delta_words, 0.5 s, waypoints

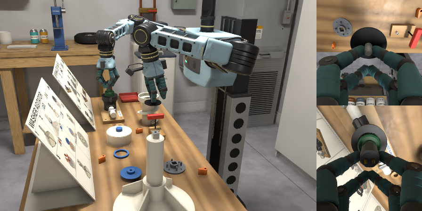R -236 414 1317, 0 100 -1, 98 -1 -22, 21, tips 19 -18 130, 19 19 131, -19 4 131, -19 -6 130. L 6 338 947, 20 98 6, -27 0 96, 6, tips 19 9 130, 19 -13 130, -19 -7 130, -19 4 130. Base. Camera 568, 1 37 93, 100 -2 0

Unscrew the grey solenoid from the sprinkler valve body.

R right 9 up 1 away 1 ccw 25 close 15t500525488i500462477m500465472r500534474 L right 0 tipaway 0 close 6t500487494i500521490m500520489r500481488 B500500500
